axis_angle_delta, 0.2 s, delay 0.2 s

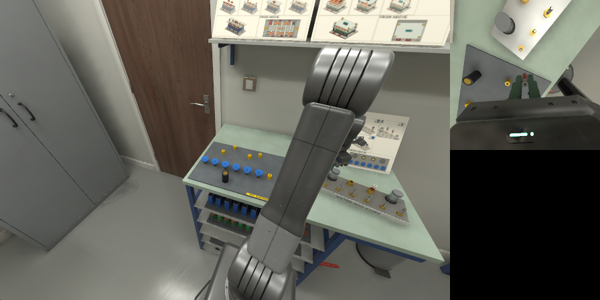R 526 -189 1024, 0 0 -100, -85 -52 0, 13. Base. Camera -88 30 1533, 73 28 -63, 36 -93 0

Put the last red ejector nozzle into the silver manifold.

position: 4.3 -8.7 -0.3; rotation: -0.67 -0.11 0.73 0.7; gripper: 0.7
base: 0.0 0.0 0.0
